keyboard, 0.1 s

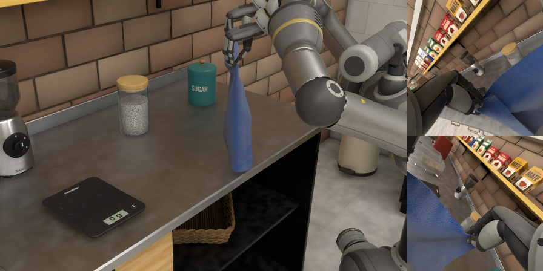R 87 368 1360, -21 98 -1, -98 -21 -5, 0, tips 12 29 104, 18 39 105, 3 39 106, -10 38 103, -24 40 92. L 75 366 1151, -20 98 2, 97 20 -10, 0, tips 13 -30 104, 18 -41 105, 3 -39 105, -11 -39 102, -24 -40 92. Camera 1093, 0 45 89, 100 -1 0

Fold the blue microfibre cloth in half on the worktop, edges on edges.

-
